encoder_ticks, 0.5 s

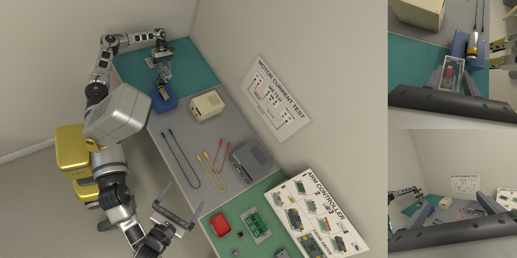R joints 35 60 54 127 -64 91 7, 262 -307 1364, 74 67 -7, 68 -73 11, 110. L joints 89 75 -97 62 -47 88 -91, 435 462 998, 8 -63 -77, -97 -24 9, 45. Torso joints 443. Base. Camera 71 -427 2164, 32 37 -87, 93 -29 22
2448,2732,2663,3498,1324,3080,2129,110,3066,2906,940,2751,1511,3055,1007,45,443,0,0,2048

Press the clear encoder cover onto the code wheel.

2448,2733,2663,3498,1324,3080,2129,110,3049,2900,937,2725,1515,3052,983,37,443,0,0,2048
